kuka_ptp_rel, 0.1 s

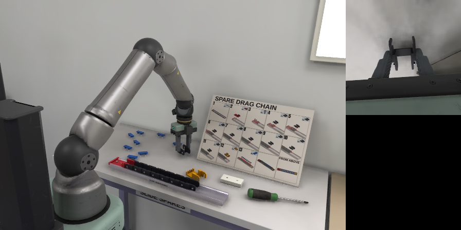R joints 11 43 9 91 -9 46 -59, 608 -48 39, 0 0 -100, 87 -49 0, 42. Torso joints 531. Base. Camera -469 -567 603, 83 45 -32, 48 -88 2

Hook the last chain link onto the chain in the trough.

PTP_REL {A1 1.48, A2 -2.22, A3 0.42, A4 2.15, A5 -0.01, A6 0.06, A7 -1.85}
GRIP(32.2)
